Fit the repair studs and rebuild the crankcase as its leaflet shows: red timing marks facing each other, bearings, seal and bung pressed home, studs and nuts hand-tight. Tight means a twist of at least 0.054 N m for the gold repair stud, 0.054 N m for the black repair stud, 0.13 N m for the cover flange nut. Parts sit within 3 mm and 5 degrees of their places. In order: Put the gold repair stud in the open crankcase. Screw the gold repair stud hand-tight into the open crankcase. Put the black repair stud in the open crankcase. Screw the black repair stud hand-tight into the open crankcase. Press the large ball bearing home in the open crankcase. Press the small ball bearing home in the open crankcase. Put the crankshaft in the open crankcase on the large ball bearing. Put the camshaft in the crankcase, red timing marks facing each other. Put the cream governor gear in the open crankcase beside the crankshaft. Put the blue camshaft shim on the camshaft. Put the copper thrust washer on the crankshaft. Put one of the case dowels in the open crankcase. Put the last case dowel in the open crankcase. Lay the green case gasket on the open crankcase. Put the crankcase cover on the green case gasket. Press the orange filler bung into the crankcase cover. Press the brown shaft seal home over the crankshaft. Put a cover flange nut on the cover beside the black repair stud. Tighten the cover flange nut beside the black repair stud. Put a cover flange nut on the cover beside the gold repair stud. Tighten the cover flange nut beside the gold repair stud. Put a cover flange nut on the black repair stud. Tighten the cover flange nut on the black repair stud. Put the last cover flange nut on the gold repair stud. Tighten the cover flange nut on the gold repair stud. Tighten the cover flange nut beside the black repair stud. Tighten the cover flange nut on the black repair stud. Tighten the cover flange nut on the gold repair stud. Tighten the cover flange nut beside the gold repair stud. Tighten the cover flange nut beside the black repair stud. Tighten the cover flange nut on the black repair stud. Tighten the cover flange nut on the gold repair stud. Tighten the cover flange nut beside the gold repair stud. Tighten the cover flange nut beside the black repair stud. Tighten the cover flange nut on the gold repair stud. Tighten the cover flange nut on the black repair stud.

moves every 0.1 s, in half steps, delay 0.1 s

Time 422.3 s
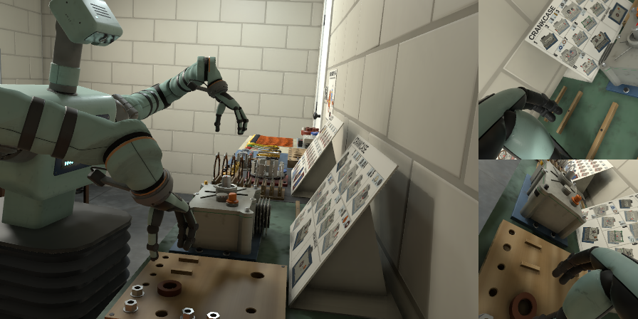C510 R477569420499600500560500580052t513507605i520572605m506572605e400504376 L495534573500600500410500544066t513500605i520421606m505422605e429515637

R498516502
hold
R498498500
hold
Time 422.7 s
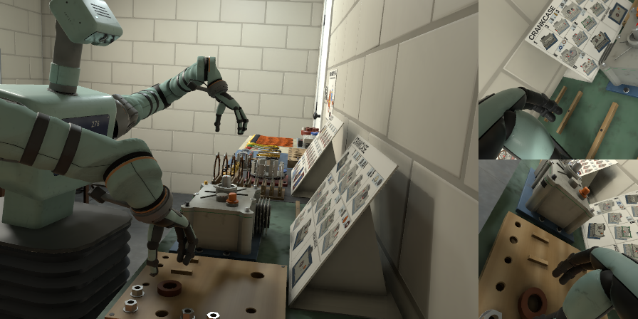C510 R477575420499600500560501580052t513507605i520572605m506572605e401506376 L495534573500600500410500544066t513500605i520421606m505422605e429515637

R498498500
R498504500
R498512498
R498524498
R498534498
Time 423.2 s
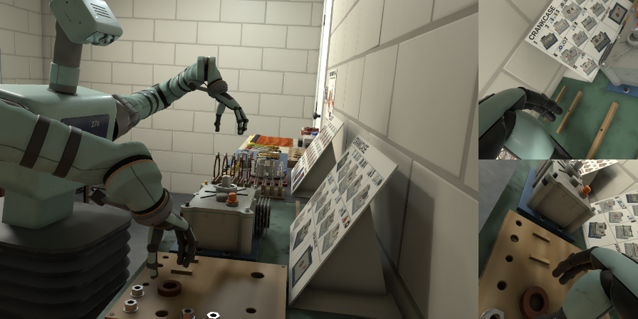C510 R477576420499600500560501580052t513507605i520572605m506572605e402507376 L495534573500600500410500544066t513500605i520421606m505422605e429515637

R498534498
R498524500
R498512500
hold
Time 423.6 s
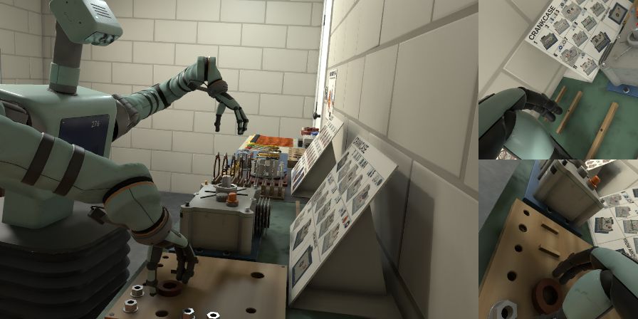C510 R477583420499600500560501580052t513507605i520572605m506572605e404510375 L495534573500600500410500544066t513500605i520421606m505422605e429515637

hold
hold
Rt500505500i500495500m500495500
hold
Ri500495500m500495500
